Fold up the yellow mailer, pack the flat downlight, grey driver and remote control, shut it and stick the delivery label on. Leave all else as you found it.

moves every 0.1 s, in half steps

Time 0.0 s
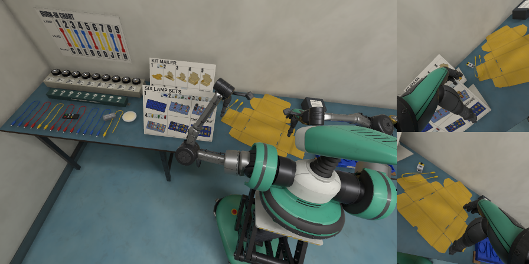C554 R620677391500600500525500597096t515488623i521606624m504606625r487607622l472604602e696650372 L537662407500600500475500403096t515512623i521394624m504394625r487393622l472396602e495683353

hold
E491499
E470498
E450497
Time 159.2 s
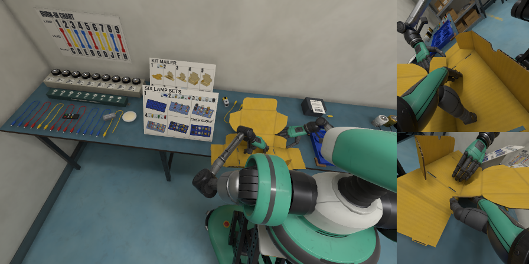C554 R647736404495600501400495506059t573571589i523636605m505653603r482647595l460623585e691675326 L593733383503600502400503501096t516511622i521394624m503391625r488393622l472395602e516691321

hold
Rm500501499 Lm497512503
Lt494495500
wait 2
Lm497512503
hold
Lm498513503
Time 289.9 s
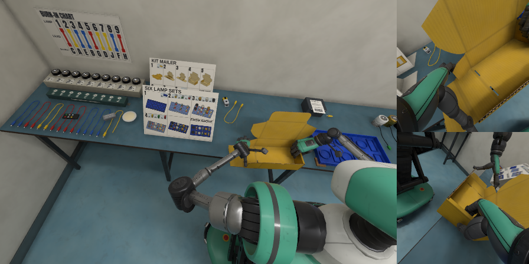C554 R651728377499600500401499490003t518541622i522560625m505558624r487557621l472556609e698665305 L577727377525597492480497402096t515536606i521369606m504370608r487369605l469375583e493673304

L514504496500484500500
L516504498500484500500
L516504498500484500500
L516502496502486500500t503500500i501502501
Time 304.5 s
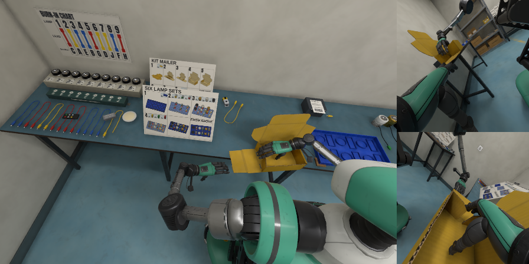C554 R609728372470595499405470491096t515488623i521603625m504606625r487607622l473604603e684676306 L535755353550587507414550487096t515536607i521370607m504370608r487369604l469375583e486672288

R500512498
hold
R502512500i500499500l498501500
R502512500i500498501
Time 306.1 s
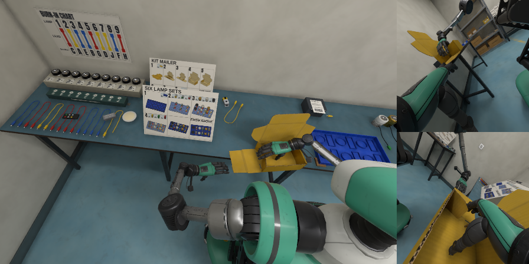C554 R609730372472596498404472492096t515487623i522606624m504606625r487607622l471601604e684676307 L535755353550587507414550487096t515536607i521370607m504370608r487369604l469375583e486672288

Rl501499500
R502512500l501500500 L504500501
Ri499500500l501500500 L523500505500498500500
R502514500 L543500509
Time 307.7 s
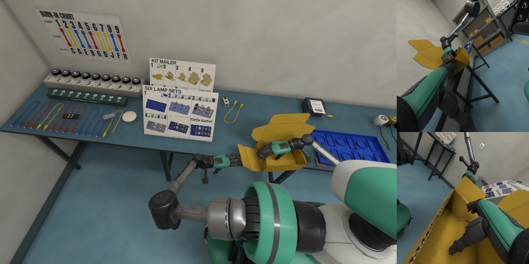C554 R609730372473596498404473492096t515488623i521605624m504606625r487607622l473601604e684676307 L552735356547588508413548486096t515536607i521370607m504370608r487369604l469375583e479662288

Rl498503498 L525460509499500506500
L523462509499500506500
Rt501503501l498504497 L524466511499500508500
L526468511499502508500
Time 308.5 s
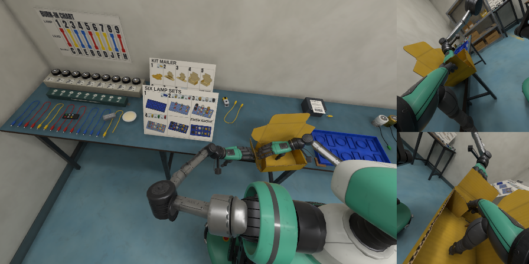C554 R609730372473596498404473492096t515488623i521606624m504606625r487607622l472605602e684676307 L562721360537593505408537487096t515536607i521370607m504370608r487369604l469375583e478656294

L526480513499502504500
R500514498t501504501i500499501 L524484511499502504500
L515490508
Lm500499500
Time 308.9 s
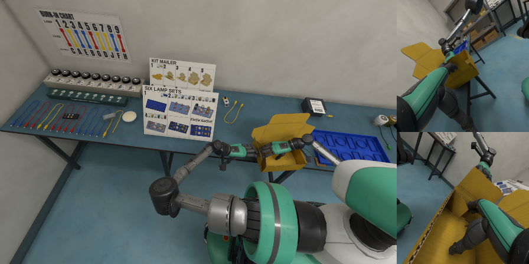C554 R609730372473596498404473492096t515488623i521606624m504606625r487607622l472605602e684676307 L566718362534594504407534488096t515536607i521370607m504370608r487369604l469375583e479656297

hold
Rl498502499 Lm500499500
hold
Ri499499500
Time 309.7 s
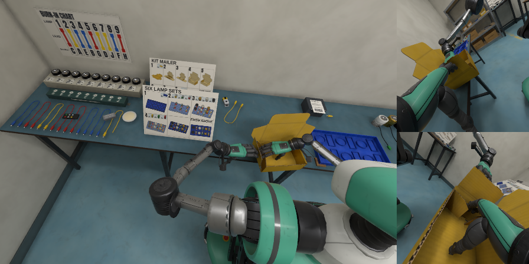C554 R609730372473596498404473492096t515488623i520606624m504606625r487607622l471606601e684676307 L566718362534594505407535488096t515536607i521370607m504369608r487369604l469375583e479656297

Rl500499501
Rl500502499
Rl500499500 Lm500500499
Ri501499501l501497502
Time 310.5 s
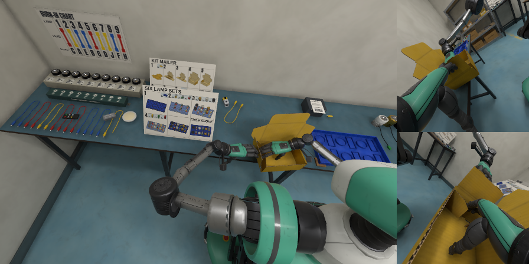C554 R609730372473596498404473492096t516488623i521606624m504606625r487607622l472603603e684676307 L566718362534594505407534488096t515536607i521370607m504370608r487369604l469375583e479656297

Lm500499500
Rl500499500
Rl500501499
Rl500502499
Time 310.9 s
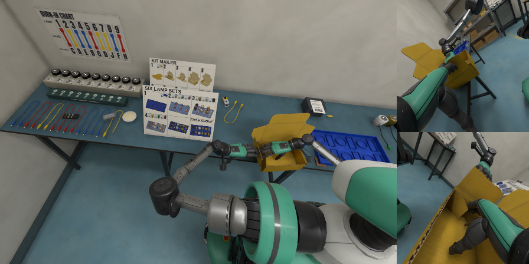C554 R609730372473596498404473492096t515488623i521607624m504606625r487607622l472603602e684676307 L566718362534594505407535488096t515536607i521370607m504370608r487369604l469375583e479656297

Rl500502498
Ri500499501l500498501
Rl499500500
Rl500495503
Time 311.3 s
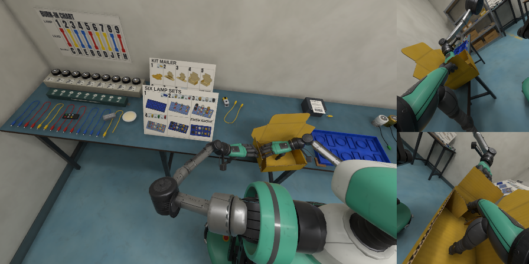C554 R609730372473596498404473492096t515488623i521605625m504606625r487607622l472604602e684676307 L566718362534594505407535488096t515536607i521370607m504370608r487369604l469375583e479656297

Rl500494503
Rl500496502
Rl500496502
Rt500504500i500502499l501496502
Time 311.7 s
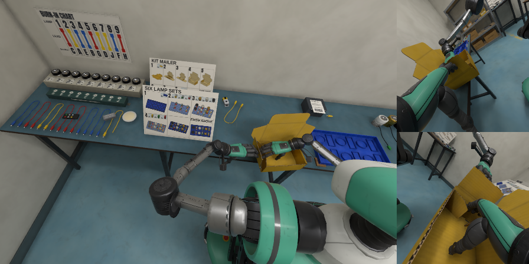C554 R609730372473596498404473492096t515488623i521604625m504606625r487607622l472599604e684676307 L566718362534594505407535488096t515536607i521370607m504370608r487369604l469375583e479656297

Rl501495502
Rl501495502
Rt500504501i500504499
Ri500505498l500497501
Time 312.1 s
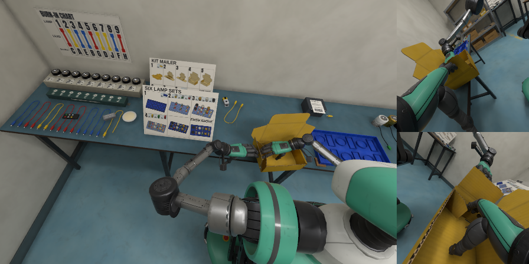C554 R609730372473596498404473492096t515488622i521605624m504606625r487607622l474594606e684676307 L566718362534594505407535488096t515536607i521370607m504370608r487369604l469375583e479656297

Ri500503499l500498501
hold
hold
Ri500498501
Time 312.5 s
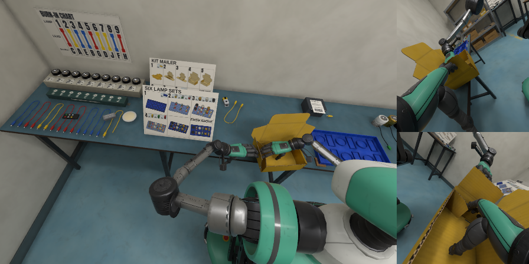C554 R609730372473596498404473492096t515488622i521607624m504606625r487607622l474593607e684676307 L566718362534594505407535488096t515536607i521370607m504370608r487369604l469375583e479656297

Rl501500500
Rl501501499
Rl500502499
hold
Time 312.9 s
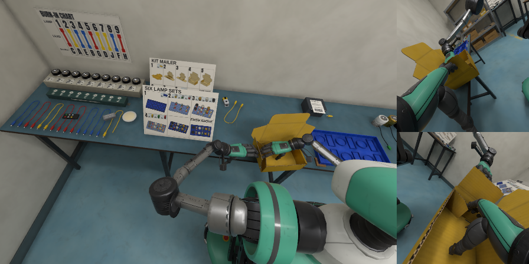C554 R609730372473596498404473492096t515488622i521606624m504606625r487607622l475594606e684676307 L566718362534594505407535488096t515536607i521370607m504370608r487369604l469375583e479656297

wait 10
Rl499501500 Lm499499500
Li500501501m499500501r500500501l501501501
Rl499500500 L492502501t500494506i500507506m500506506r500506505l502505506
L478502501t500488510i500512510m500512510r500512510l502510510
L470504500t500489509i500513510m501514510r500513510l502509510
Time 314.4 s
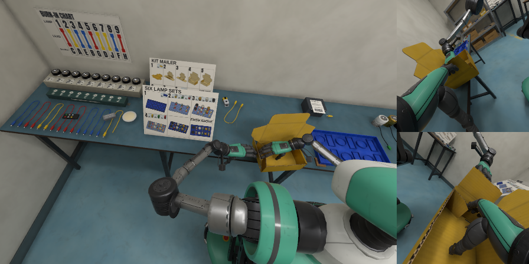C554 R609730372473596498404473492096t515488622i521606624m504606625r487607622l474596606e684676307 L564718362534594505407535488096t515530612i521376613m504375614r487375610l471380590e478655296

L467506496t500491506i500513509m500514509r500512509l501510509
L467504496500502500500i500514508m500513508r500513508l500510508
L465504496t500496502i500514507m500512505r500513505l500510508
R498502498499500504500 L466504498t500496502i500514504m500513502r500513503l500509506
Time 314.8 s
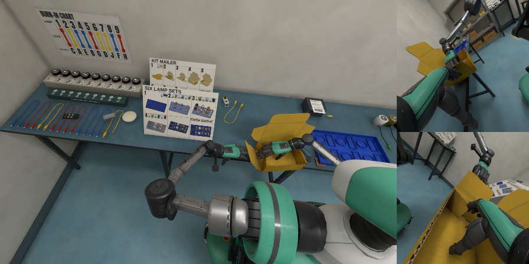C554 R609730372473596498404473492096t515488622i521606624m504606625r487607622l474596606e684676307 L557719360534594505407535489096t515521619i521394624m504393625r488392621l472393601e476652294

R498482498498502502500i501499501 L464506499t500494503i500511501m500512500r500511501l501510506
R498462500498502502500 L474504499t500492504i500509500m500512500r500512500l501509505
R498450500500502500500t500498500l500503499 Lt500489504i500505498m500505500r500511500l500509504
R498450498500502498500t500496500i500502499l499507498 Lt500488503i500501499m500505500r500505500l500504502
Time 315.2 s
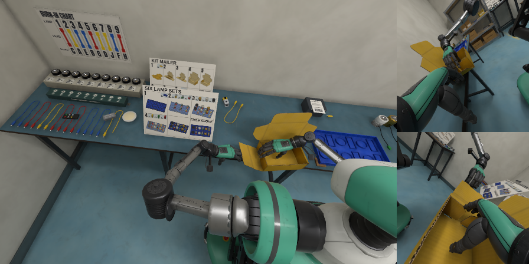C554 R609723372474596498404474493096t515491623i522603625m504606625r487607622l473596606e686674307 L552720360534594504407535489089t515512623i521408626m504408625r488408621l473406608e475650292

R500450498500502496500i499503499l499507497 Lt500490501i500503500m500504500r500503500l500503501
R500452500500502496500l499505498 L500500500t500490500i500503500
R500452500500502496500 Lt500499500m500501500
R500464500 Lt500492501i500506500m500503500
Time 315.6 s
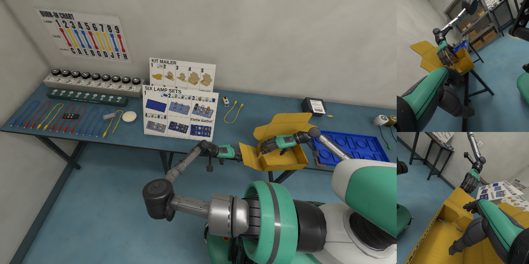C554 R609713372477597498403477495096t515488623i521606624m504606625r487607622l472604602e689671308 L552720360534594504407535489074t515500624i521411625m504411625r488411621l473409609e475650292

R500482500 Lt500495500i500501500m500501500
R500496500500500500500 Lt500493500i500503500m500501500
Lt501487500i500506500m500503500
Lt500501500i500498500m500499500
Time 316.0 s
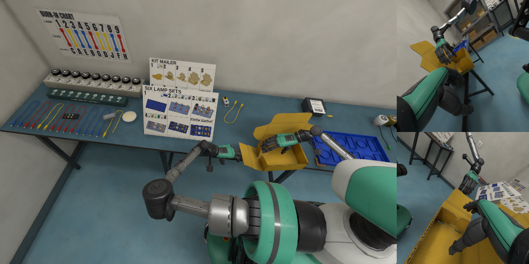C554 R609711372477597498403477495096t515488623i521606624m504606625r487607622l472604602e689671308 L552720360534594504407535489061t515491625i521416625m504413625r488411621l473409609e475650292

Lm500498500
hold
L500500498i500498500
hold
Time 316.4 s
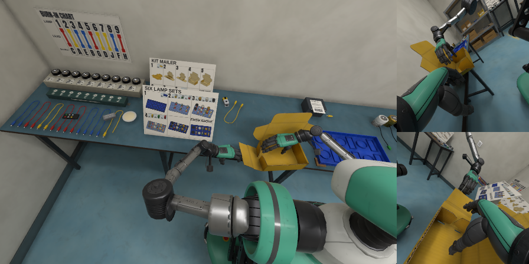C554 R609711372477597498403477495096t515488623i521606624m504606625r487607622l472604602e689671308 L552720360534594504407535489068t515494625i521412625m504412625r488411621l473409609e475650292

hold
hold
R507496493500514496500t500503501i500497501m500497500r500496500l500498501
R515492488497528494500t500508501i500491501m500491500r500491500l500494503e541492475
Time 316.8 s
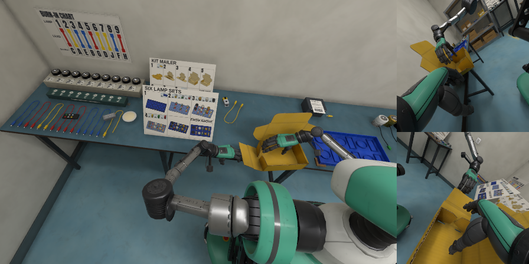C554 R609711372478598499402478498096t515489623i521605624m504606625r487606622l472604603e690671307 L552720360534594504407535489068t515495625i521412625m504412625r488411621l473409609e475650292

R520492485497534494500t500511501i500489501m500488500r500488500l500492504 L500498498
R522492485499534494500t500512500i500488500m500488500r500488500
R520492485499534494500t500512500i500489500m500488500r500488500l500495502
R520492485497534494500t500512500i500488500m500488500r500488500l500492503
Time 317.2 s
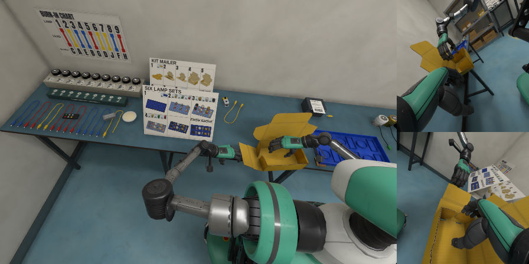C554 R614709369483598502404483523072t515503624i521589625m504590625r487590622l472595607e699668301 L552719360534594504407535489068t515495625i521412625m504412625r488411621l473409609e475649292

R520492485497534492500t500513500i500488500m500488500r500488500l500488502
R520492485499534492500t500501500i500498500m500496500r500495500
R520492485499534494500t500509500i500497500m500498500r500495500l500492500
R520492485497534494500t499500500i500497500m500498500r500498500l500498500
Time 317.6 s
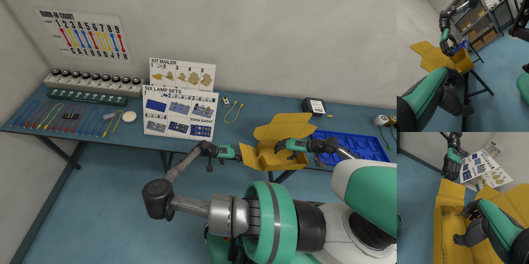C554 R619707365489599505414488550051t515515625i521580626m504581625r487579622l472581609e705666295 L552719360534594504407535489068t515495625i521412625m504412625r488411621l473409609e475649292

R521492487497534494500t500503500i500495500m500495500r500496500l500495500
R519494488497534494500t500503500i500498500m500499500
R517498488498534496500t501518497i500492499m500496499
R517500488500532498500t500501500i500498500m500498500
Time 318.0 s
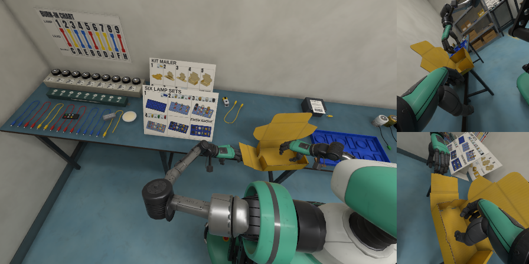C554 R623706363493600506429491570035t515525623i521573625m505576625r487576622l473578609e708666291 L552719360534594504407535489068t515495625i521412625m504412625r488411621l473409609e475649292

R516504486500532498500t500505499i500496499m500497499
R514504486498532498500t500493501i500503500m499500500
R515504488498534498500
R517506488498534498500
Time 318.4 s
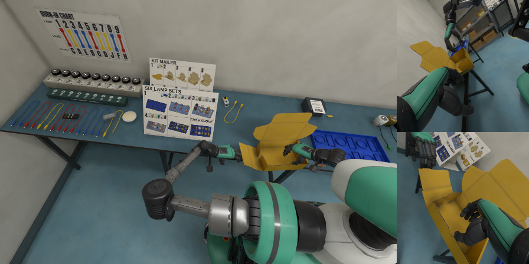C554 R627707360496600506448493585041t515519624i521575625m504575625r487576622l473577609e709667286 L552719360534594504407535489068t515495625i521412625m504412625r488411621l473409609e475649292

R517506488498532498500
R516506486498532498500
R517504488500532498500
R517504488500534498500
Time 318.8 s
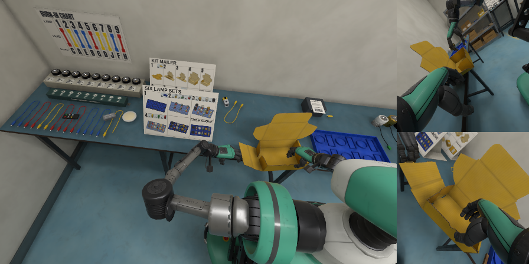C554 R630708358498600506469494595042t515518624i521575625m504575625r487576622l473577609e709669283 L552719360534594504407535489068t515495625i521412625m504412625r488411621l473409609e475649292

R517506488498534498500
R515508488498530500500e495508495
R509522493498520500500
R504538498500510498500
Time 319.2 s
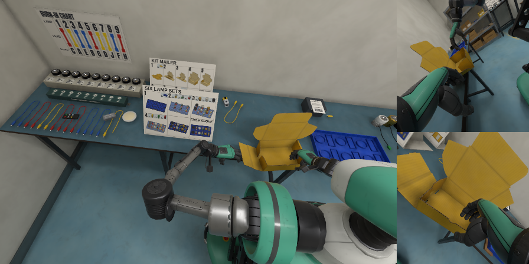C554 R633712356499600505488495599042t515518624i521575625m504575625r487576622l473577609e708671281 L552719360534594504407535489068t515495625i521412625m504412625r488411621l473409609e475649292

R502546500500506498500
R500544498500504500500
R500544500500504500500
R498542500500504500500
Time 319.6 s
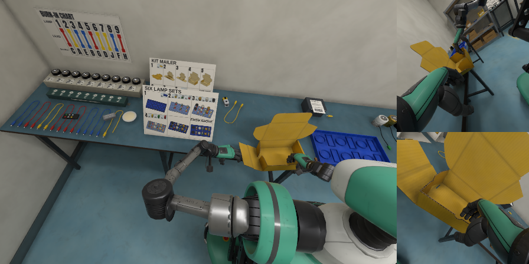C554 R633721356500600505491495599042t515518624i521575625m504575625r487576622l473577609e706675279 L552719360534594504407535489068t515495625i521412625m504412625r488411621l473409609e475649292

R498528500
hold
hold
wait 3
R502498500
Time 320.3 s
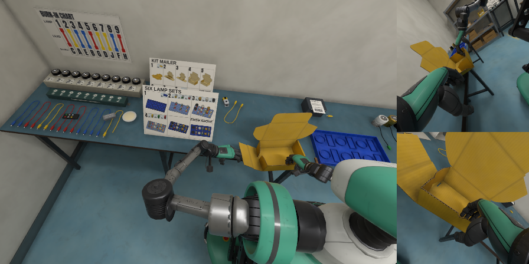C554 R633724356499600505492495600042t515518624i521575625m504575625r487576622l473577609e705676279 L552719360534594504407535489068t515495625i521412625m504412625r488411621l473409609e475649292

hold
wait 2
R500500502t500505500i500496500m500496500r500495500l500494500
R500502502498502500500
R500502500t500505500i500496500m500496500r500495500l500494500
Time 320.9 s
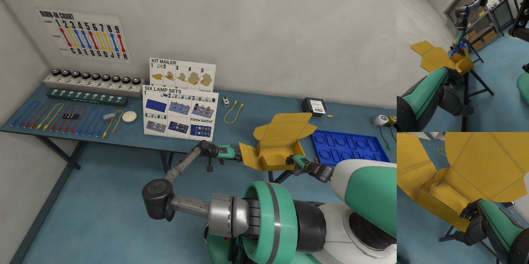C554 R633724356499600504492496600036t515522624i521572625m504572625r487572622l473573609e705676279 L552719360534594504407535489068t515495625i521412625m504412625r488411621l473409609e475649292

R500500498498502498500t500504500i500496500m500496500r500495500l500495500
Rt500504500i500496500m500496500r500495500l500495500
R500500500t500504500i500496500m500496500r500495500l500495500
Rt500504500i500496500m500496500r500495500l500495500
